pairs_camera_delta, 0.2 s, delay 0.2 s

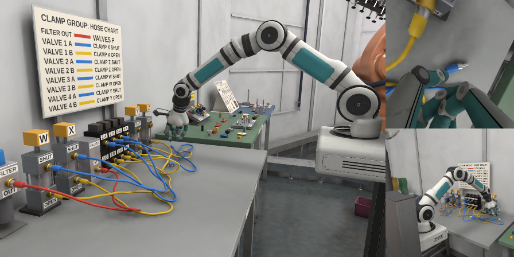R -89 43 1346, -20 83 51, 75 -21 63, 24, tips 0 -16 147, -20 6 93, 17 23 147, -9 13 147, 12 4 124. Base. Camera 393, 1 -98 -22

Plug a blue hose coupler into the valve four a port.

position x=-3 y=+11 z=+7 rotation rx=+0.1 ry=-0.1 rz=+0.1 grip=-1 thumb thumb_x=+0 thumb_y=+0 thumb_z=+0 index index_x=+0 index_y=+0 index_z=+0 middle middle_x=+0 middle_y=+0 middle_z=+0 ring ring_x=+0 ring_y=+0 ring_z=+0 little little_x=+1 little_y=+1 little_z=-2
